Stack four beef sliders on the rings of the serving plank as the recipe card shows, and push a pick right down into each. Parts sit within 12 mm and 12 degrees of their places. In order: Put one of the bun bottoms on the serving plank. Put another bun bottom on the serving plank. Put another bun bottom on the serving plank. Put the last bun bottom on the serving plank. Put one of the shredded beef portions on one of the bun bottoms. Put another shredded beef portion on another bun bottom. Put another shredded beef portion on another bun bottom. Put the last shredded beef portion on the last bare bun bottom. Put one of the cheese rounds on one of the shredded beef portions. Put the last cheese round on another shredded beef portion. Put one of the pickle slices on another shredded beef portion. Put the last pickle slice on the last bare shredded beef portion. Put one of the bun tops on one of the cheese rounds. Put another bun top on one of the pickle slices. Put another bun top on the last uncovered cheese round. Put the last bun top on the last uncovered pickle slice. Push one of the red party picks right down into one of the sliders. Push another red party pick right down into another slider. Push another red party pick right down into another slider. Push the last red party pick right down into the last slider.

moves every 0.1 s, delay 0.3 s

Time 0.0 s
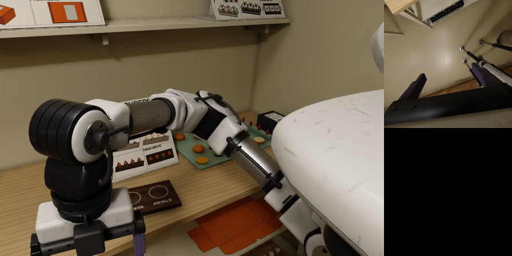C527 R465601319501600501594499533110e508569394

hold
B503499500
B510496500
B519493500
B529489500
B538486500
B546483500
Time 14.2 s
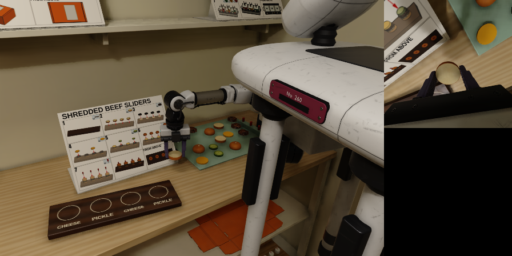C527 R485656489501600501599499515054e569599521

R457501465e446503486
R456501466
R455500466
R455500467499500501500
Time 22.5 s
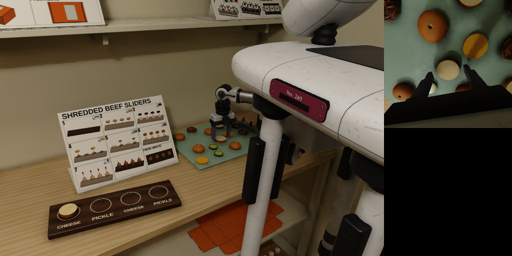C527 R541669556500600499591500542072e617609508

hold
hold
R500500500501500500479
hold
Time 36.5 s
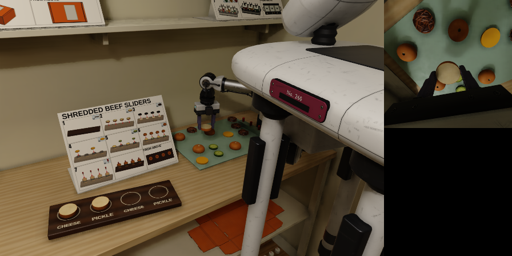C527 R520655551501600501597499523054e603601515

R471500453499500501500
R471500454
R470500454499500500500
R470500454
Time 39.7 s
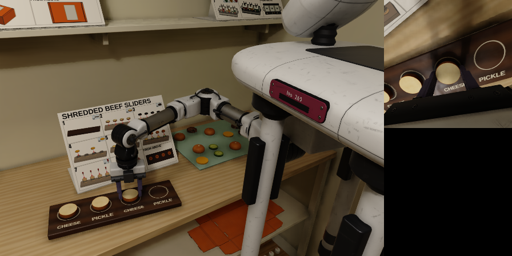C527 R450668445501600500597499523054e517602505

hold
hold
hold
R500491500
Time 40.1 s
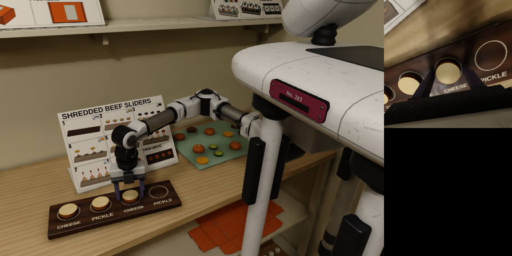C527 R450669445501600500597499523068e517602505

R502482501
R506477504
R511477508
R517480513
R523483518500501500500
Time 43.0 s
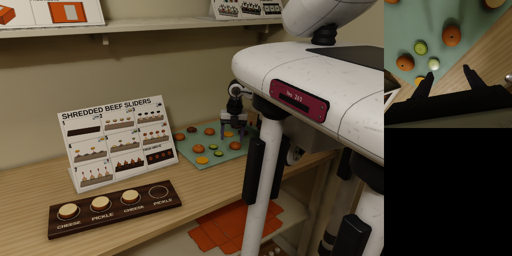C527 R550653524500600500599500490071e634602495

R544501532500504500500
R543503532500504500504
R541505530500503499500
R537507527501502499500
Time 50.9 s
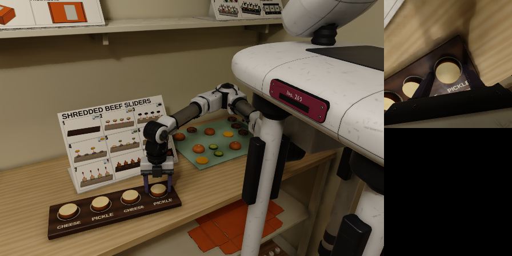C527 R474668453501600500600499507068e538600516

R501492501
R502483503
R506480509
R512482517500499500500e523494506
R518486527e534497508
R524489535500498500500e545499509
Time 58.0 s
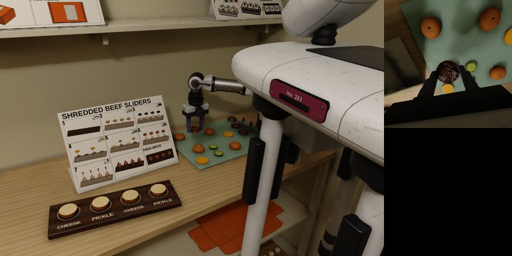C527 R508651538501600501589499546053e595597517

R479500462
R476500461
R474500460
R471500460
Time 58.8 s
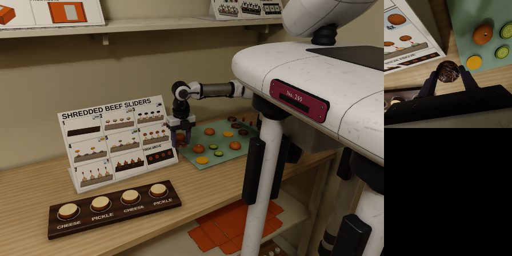C527 R491651504500600500589500546053e580595520

R461500462
R460500463
R460500464
R459500465
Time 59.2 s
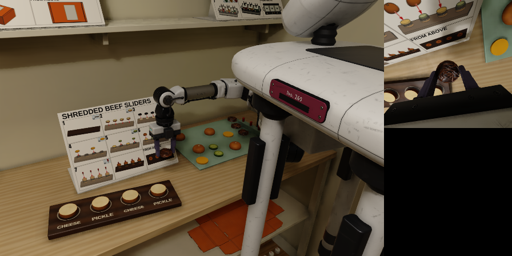C527 R476651486501600500589499546053e559593520

R458500466
R457500466
R457499467
R457499467
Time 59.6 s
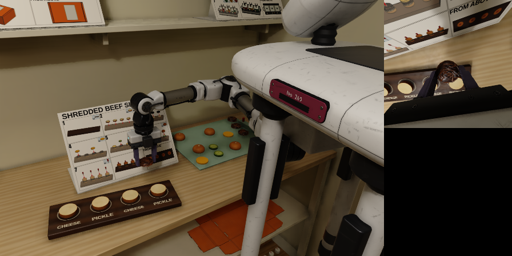C527 R459651470501600500589499545053e537592514

R456500468
R456500468
R456500468
R456501469
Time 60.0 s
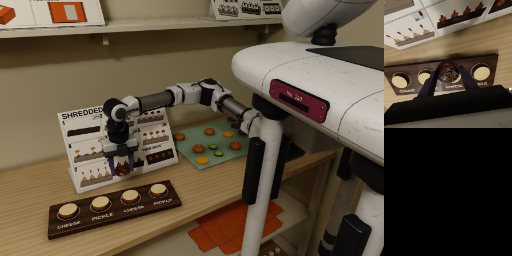C527 R440651455501600500589499546053e516592503

R457503469
R458505470
R462507473
R472510481
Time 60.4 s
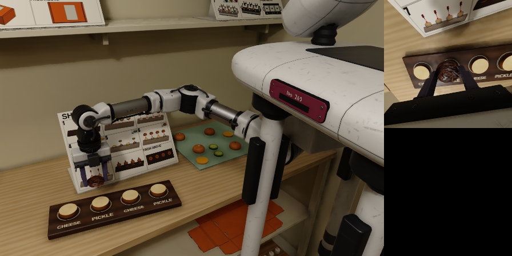C527 R421651440501600500589499545053e498594486

R483511489
R492508496
R498503500499500500500
R500500501
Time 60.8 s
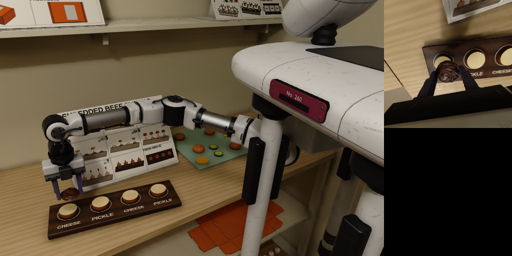C527 R405655427501600500589499546053e486598465

R500499500500500500500
R500501500
R500506500
R500512501
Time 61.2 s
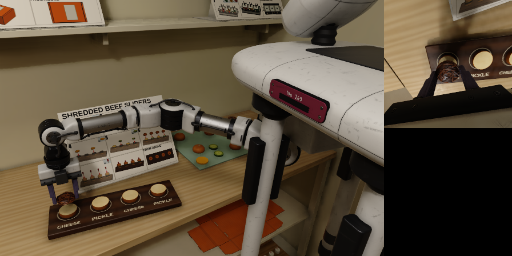C527 R404656427500600500589500546053e486598464

R500514501
R500513500
R500511500
R500508500
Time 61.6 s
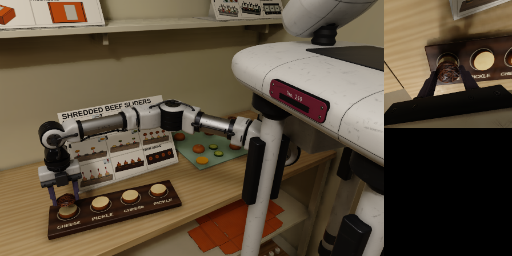C527 R404659427500600500589500546053e486599464

R500505500
R500503500500500500515
R500502500500500500514
hold
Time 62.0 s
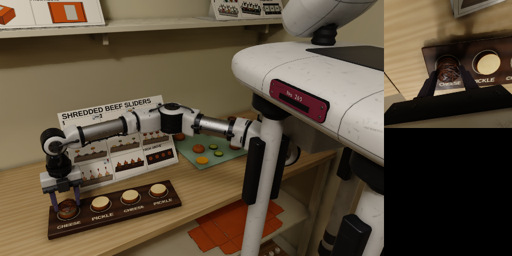C527 R404664427500600500589500546053e486602465

hold
hold
hold
hold
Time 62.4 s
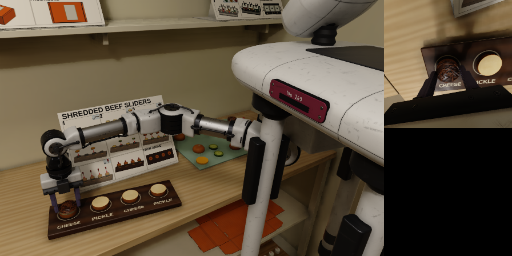C527 R404665427500600500589500546061e485602465

hold
R501492500
R502483502
R509480507
R516482514
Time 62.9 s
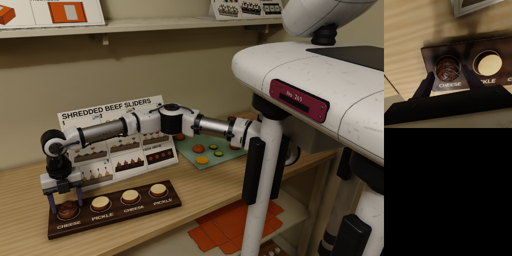C527 R404664427500600500589500546067e485602465

R525485522
R533489528500501500500
R539493532500502500500
R542496535500503499500
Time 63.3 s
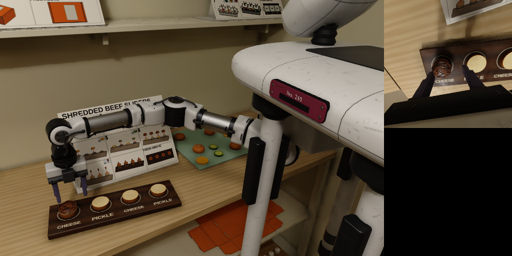C527 R409656431500600500589500546067e488598470

R542498536500503499500
R543499536500504499500e541499538
R543500536499504499500e543500535
R543501536499504500500e545500532
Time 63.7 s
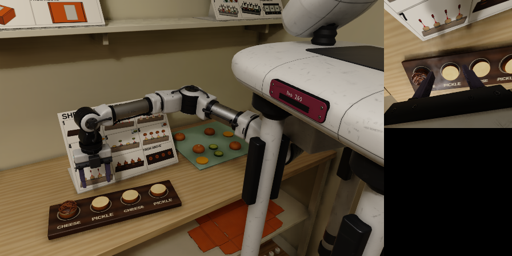C527 R425653446500600500590500543067e501594489

R543500536500505500500e546499528
R543500536500505499504
R543500537500504499500
R543501537500504499500
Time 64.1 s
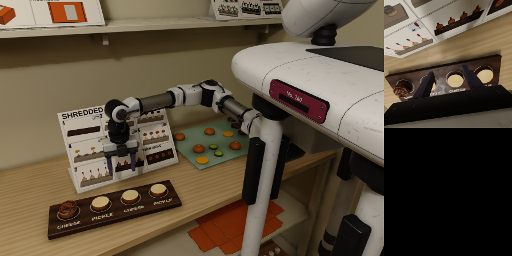C527 R444653462499600500593501537067e520594506

R543501536500504499500
R542500535500504499505
R542500536500505499505
R543500536500505500497
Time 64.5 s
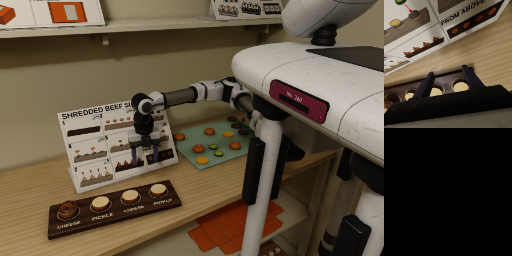C527 R462653479500600500595500531067e541593516

R543500536500504500500
R543500536500504499500
R542500536500504499500
R542500535500504499500
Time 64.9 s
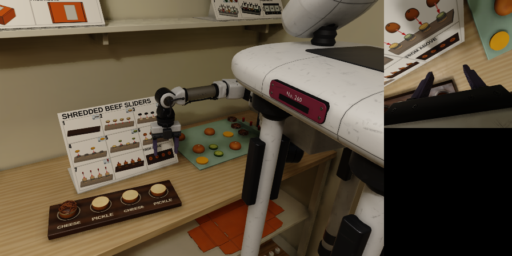C527 R480653495499600500597501524069e564593520

R543500535500505500500
R543500536501505500500
R543500536501504499504
R542500536500504499500
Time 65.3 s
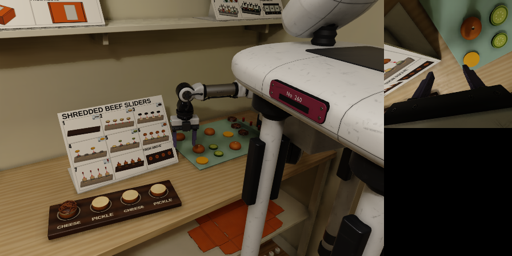C527 R499653511500600499598500518069e586594519

R542500536500505500500
R543500536500505500500
R543500536500504499500
R543500536501504499500
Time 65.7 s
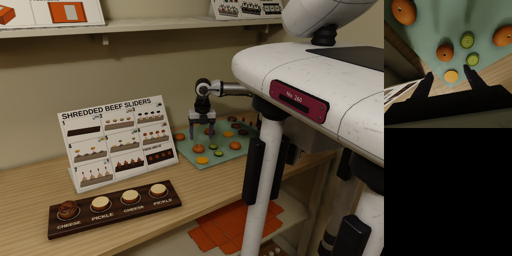C527 R517653527500600499599500511073e604595514

R543500535501504500500
R543500535500504500503
R542500536500505500500
R542500536501505499500
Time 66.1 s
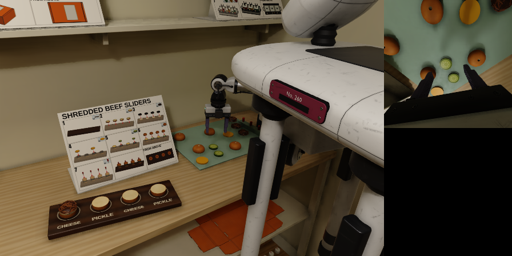C527 R535653543500600500600500505073e617596507

R543501535501504499500
R542502535500503500497
R541505534500502500500
R538507531
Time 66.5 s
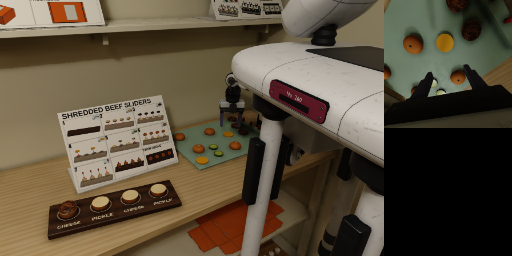C527 R554653559500600500600500498076e623597503

R527510523
R516511514501500499505
R507507506
R502502502
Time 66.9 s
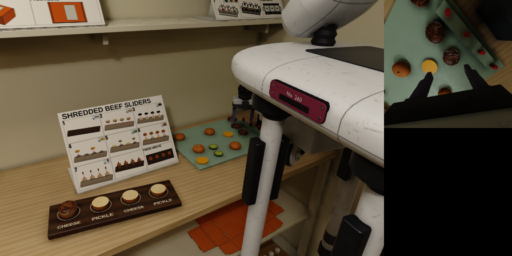C527 R570656574500600499600500496072e625599502

hold
hold
hold
hold
R499509499
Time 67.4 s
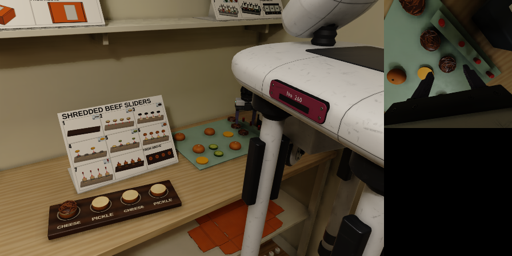C527 R573658576501600500600499496071e624600502

R498519498
R498523498
R499523499
R500519499e501514500
R499513500
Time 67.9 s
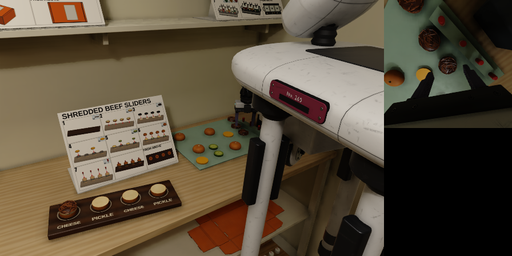C527 R573662576501600500600499496071e625602502

R500508500
R500506500
hold
hold
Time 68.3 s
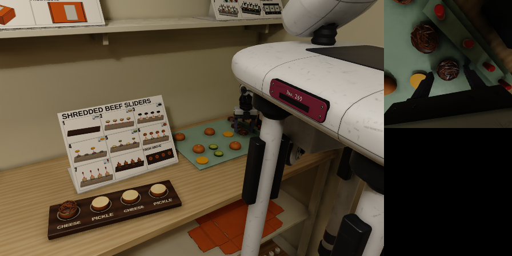C527 R572670576501600500600499496071e625607503

R500499500500501500479
R500500500
hold
hold
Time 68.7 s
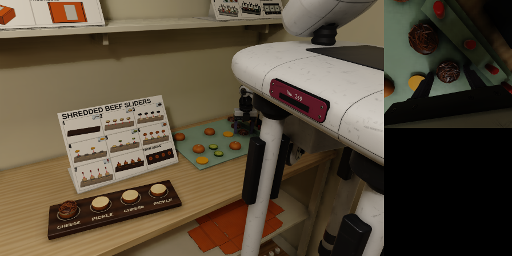C527 R572672576501600500600499496071e625608503

hold
hold
hold
hold
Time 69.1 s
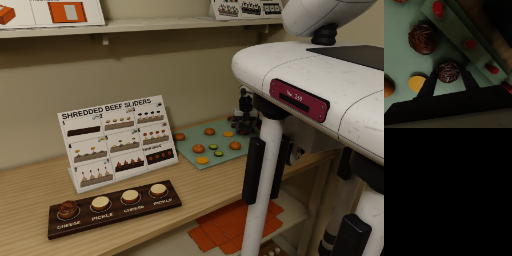C527 R572672576501600500600499495053e625608503

R500492500
R500484499
R497476497
R493471494
R489471490
R485475486500499501500
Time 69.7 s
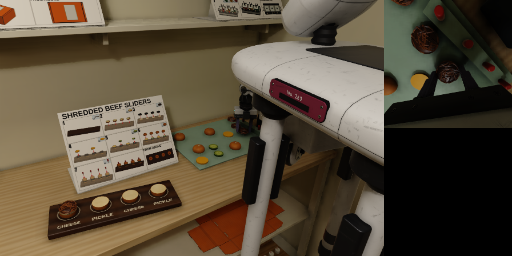C527 R572669576501600500600499495052e625606502

R479480481
R474485476
R469489473
R466492469499499500500
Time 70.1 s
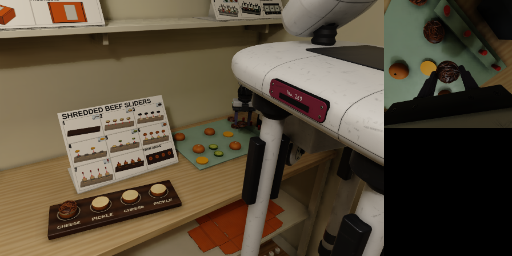C527 R568657571500600500600500495052e625600502

R462496466
R459499464
R458500462500499500500
R458500462
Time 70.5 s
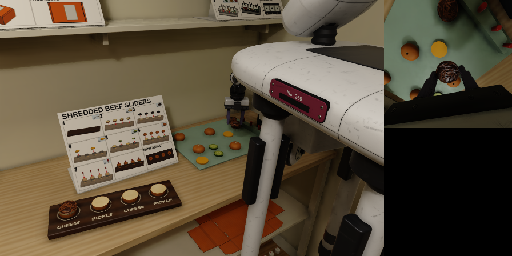C527 R555651559500600500600500496052e625597502

R458500462499499500500
R458500462499498501500
R458500462
R458499462
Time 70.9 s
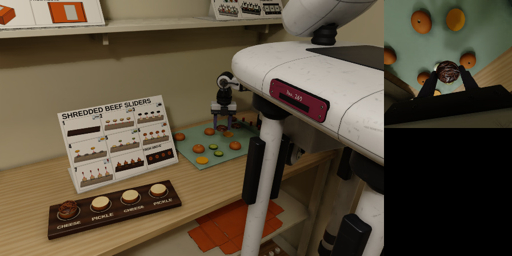C527 R538651542501600501600499497052e620595505

R458499462499499500500
R458500462499498500500
R458501462
R458500462500499500500
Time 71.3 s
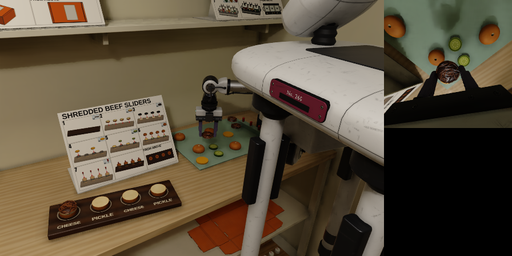C527 R520651525500600500600500499052e609593511

R458500462
R459500462500499501500
R459500462499498501500
R458500462
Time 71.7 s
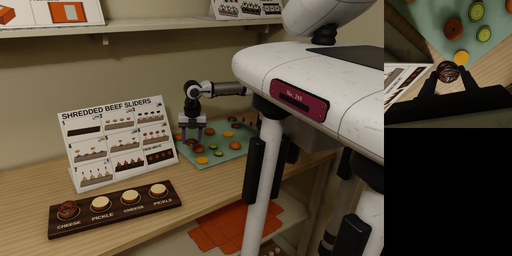C527 R502651508501600500600499501052e591591517

R458500462500499500500
R458500462500499500500
R458499462
R459499462500499501500e447502490
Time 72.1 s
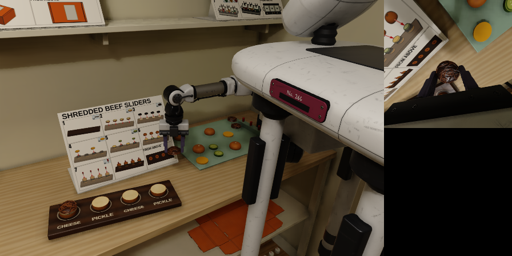C527 R484651491500600500600500503052e569589520

R459500462500498501500
R458500462
R458500462
R459500462500499500500
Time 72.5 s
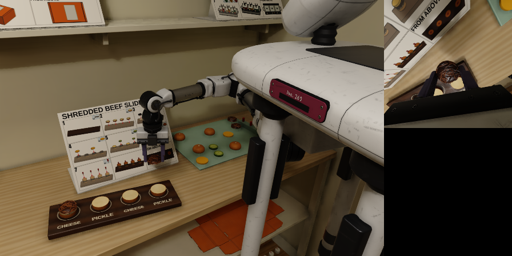C527 R466651473501600500600499504052e545589516

R459500462
R459502463500499501500
R460504464
R463507467
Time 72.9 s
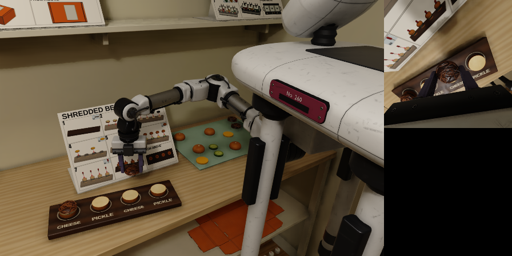C527 R448651456501600500600499506052e523589506

R473510475
R483512485
R492507494
hold
